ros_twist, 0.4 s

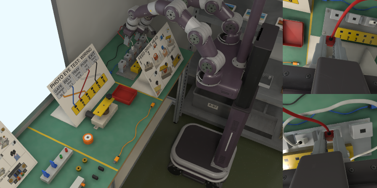R 655 -154 135, 37 -1 -93, -2 -100 0, 17. L 598 96 288, 25 0 -97, -1 -100 0, 17. Base. Camera -136 1421 1456, 29 -61 -73, -90 -44 1

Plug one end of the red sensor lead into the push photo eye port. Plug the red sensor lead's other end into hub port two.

right_twist: {linear: {x: 0.003, y: -0.002, z: -0.025}, angular: {x: 0.00, y: 0.00, z: 0.00}}
right_gripper: {position: 0.000}
left_twist: {linear: {x: 0.001, y: 0.000, z: -0.001}, angular: {x: 0.00, y: 0.00, z: 0.00}}
left_gripper: {position: 0.000}
cmd_vel: {linear: {x: 0.000, y: 0.000}, angular: {z: 0.000}}
